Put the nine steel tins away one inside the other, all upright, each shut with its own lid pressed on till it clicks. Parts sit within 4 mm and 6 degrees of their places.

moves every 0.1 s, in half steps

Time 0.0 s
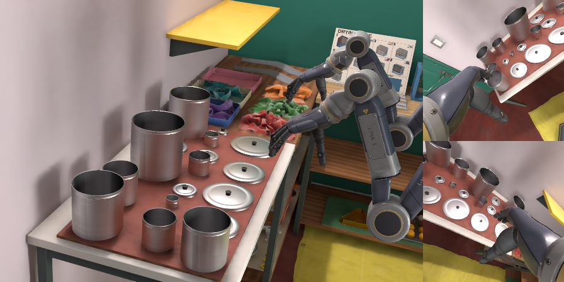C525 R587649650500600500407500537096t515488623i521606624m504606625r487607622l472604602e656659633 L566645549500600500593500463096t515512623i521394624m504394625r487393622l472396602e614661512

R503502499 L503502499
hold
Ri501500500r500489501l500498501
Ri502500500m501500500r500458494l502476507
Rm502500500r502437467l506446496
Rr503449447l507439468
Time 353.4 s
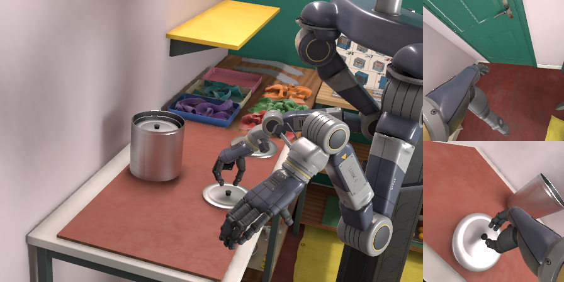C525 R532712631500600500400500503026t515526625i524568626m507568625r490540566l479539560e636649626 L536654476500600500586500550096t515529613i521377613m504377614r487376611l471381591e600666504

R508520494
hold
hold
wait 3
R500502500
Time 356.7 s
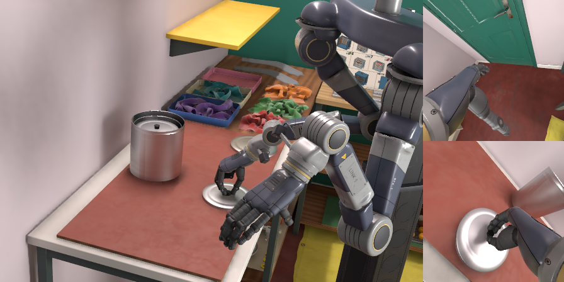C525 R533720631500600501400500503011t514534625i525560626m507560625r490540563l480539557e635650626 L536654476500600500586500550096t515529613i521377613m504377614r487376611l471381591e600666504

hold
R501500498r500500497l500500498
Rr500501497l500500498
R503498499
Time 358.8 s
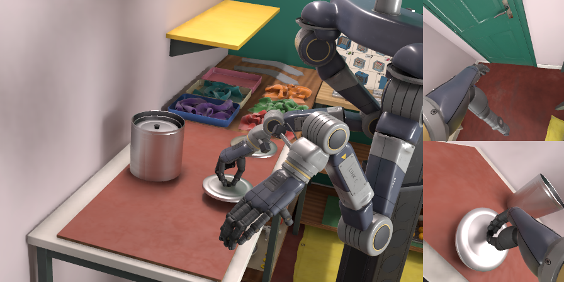C525 R533711631500600501400500503011t515534625i524560626m507560625r490543556l478542551e636649626 L536654476500600500586500550096t515529613i521377613m504377614r487376611l471381591e600666504

R495452502
R492442506
R489434507501498498500
R484434509
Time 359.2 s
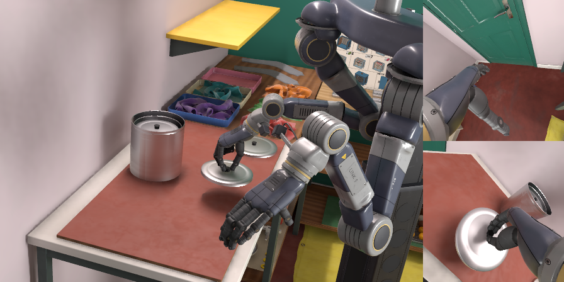C525 R530698633501600501400501502011t515534625i524560626m507560625r490543556l478542551e635650627 L536654476500600500586500550096t515529613i521377613m504377614r487376611l471381591e600666504

R479436512
R474438514501500498500
R472440518
R469442521501498498500t502511497i498491497
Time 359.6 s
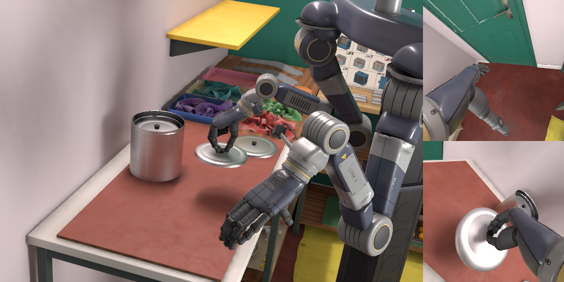C525 R524684636502600501400502502011t515534625i524560626m507560625r490543556l478542551e623659628 L536654476500600500586500550096t515529613i521377613m504377614r487376611l471381591e600666504

R465444521
R460450524
R456456527501500498500
R451468529
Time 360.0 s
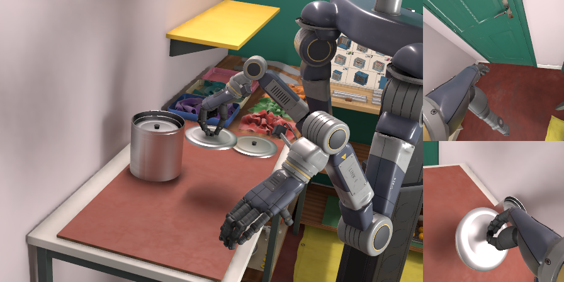C525 R514673642503600501400503501011t515534625i524560626m507559625r490543556l478542551e599670626 L536654476500600500586500550096t515529613i521377613m504377614r487376611l471381591e600666504

R446480532501498498500
R443490535
R441496534
R441500534503500499500
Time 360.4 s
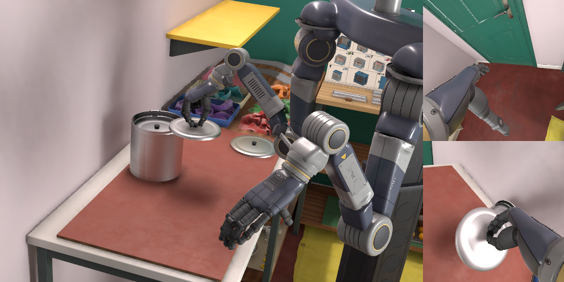C525 R501671650504600501400504500011t515534625i524560626m507559625r490543556l478542551e577672625 L536654476500600500586500550096t515529613i521377613m504377614r487376611l471381591e600666504

R442500537
R442500537
R442500537
R441500534
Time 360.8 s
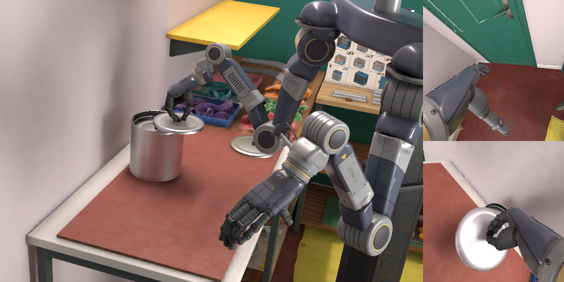C525 R488672658505600502400505500011t515534625i524560626m507559625r490543556l478542551e561669627 L536654476500600500586500550096t515529613i521377613m504377614r487376611l471381591e600666504

R444500533500500500500
R449500530
R456500527502500501500
R465500519
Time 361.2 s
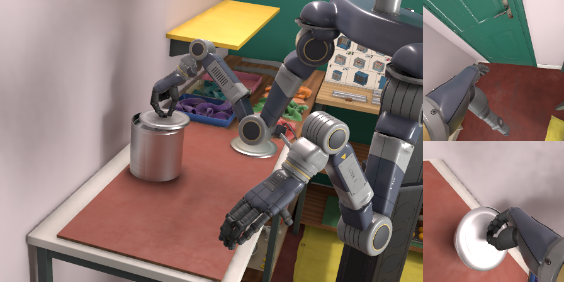C525 R476672665505600502400505500011t515534625i524560626m507559625r490543556l478542551e550665629 L536654476500600500586500550096t515529613i521377613m504377614r487376611l471381591e600666504

R475498517
R483498513
R489500507
R497500503
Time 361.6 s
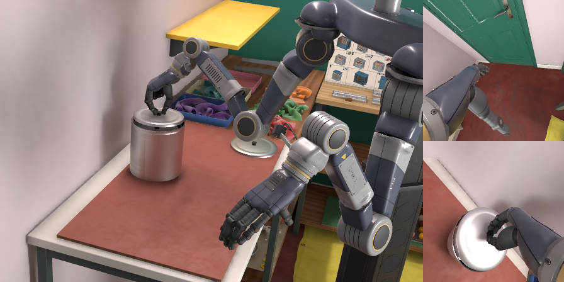C525 R472672667505600502400505500010t515534625i524560626m507559625r490543556l478542551e546663631 L536654476500600500586500550096t515529613i521377613m504377614r487376611l471381591e600666504

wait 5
R503500497
hold
hold
hold
R503500497t501511497
